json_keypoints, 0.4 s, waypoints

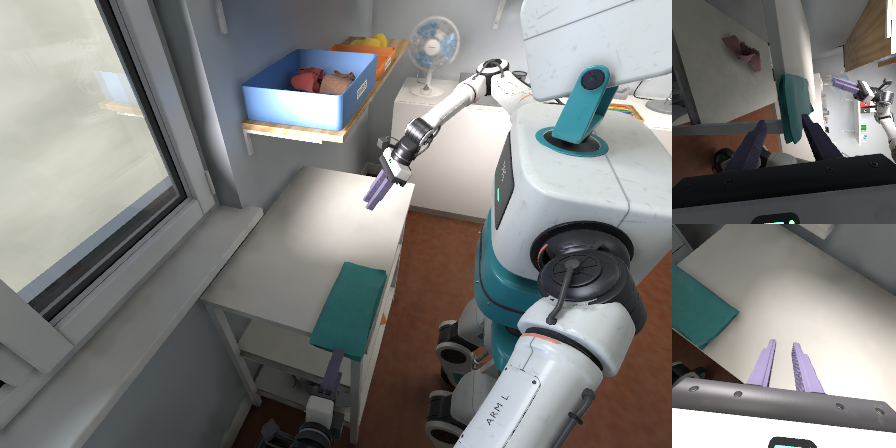R 447 -230 905, 44 23 -87, 48 -88 0, 28. L 391 243 783, 9 -95 -30, 0 -30 95, 62. Base. Camera 254 578 1545, 27 -70 -66, -94 -34 -2
{"right": {"points": [394.1, -257.8, 1008.5, 435.7, -208.4, 904.5, 458.7, -251.0, 904.8]}, "left": {"points": [380.0, 356.6, 819.0, 390.9, 230.3, 822.2, 390.8, 255.1, 743.8]}, "base": [0.0, 0.0, 0.000]}

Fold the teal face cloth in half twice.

{"right": {"points": [394.0, -257.8, 1008.4, 435.6, -208.4, 904.5, 458.6, -251.0, 904.7]}, "left": {"points": [379.3, 315.5, 822.9, 390.1, 190.7, 820.4, 389.8, 212.9, 751.7]}}
